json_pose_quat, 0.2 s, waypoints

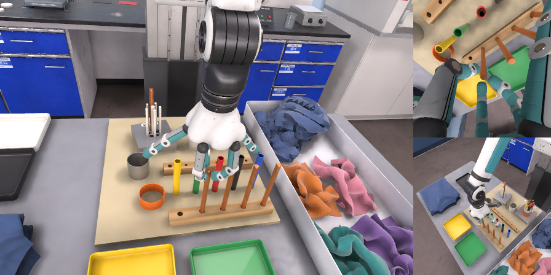R 653 -39 178, 0 0 -100, 100 0 0, 22, tips 0 -19 146, 109 -35 133, 11 15 146, -11 15 146, -113 -37 129. Camera 995 -156 548, -74 23 -63, 21 97 11
{"arm": {"position": [0.653, -0.039, 0.178], "rotation": [0.001, 0.708, 0.707, -0.002], "gripper": 0.022, "thumb": [0.000, -0.019, 0.146], "index": [0.109, -0.035, 0.133], "middle": [0.011, 0.015, 0.146], "ring": [-0.011, 0.015, 0.146], "little": [-0.113, -0.037, 0.129]}}

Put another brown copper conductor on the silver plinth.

{"arm": {"position": [0.654, -0.038, 0.176], "rotation": [-0.001, 0.707, 0.707, 0.005], "gripper": 0.017, "thumb": [0.000, -0.016, 0.146], "index": [0.114, -0.037, 0.128], "middle": [0.010, 0.013, 0.146], "ring": [-0.009, 0.012, 0.146], "little": [-0.112, -0.037, 0.130]}}
